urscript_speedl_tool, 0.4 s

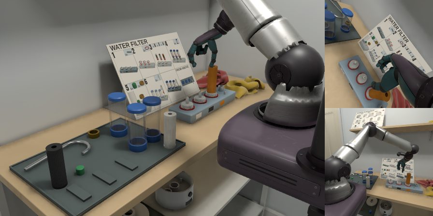R 156 290 1116, 0 100 0, -98 0 22, 49, tips 15 15 124, 24 78 125, 6 79 125, -10 41 63, -21 39 58. Base. Camera 484, 0 39 92, 100 0 0

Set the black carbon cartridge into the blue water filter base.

speedl(in_tool([0.202, 0.108, -0.012, 0.01, 0.01, -0.15]), a=5)
rq_move(125)
set_thumb([0.000, 0.000, 0.000])
set_index([0.000, 0.000, 0.000])
set_middle([0.000, 0.000, 0.000])
set_ring([0.000, 0.000, 0.005])
set_little([-0.001, 0.000, 0.002])
set_base([0.000, 0.000, 0.000])
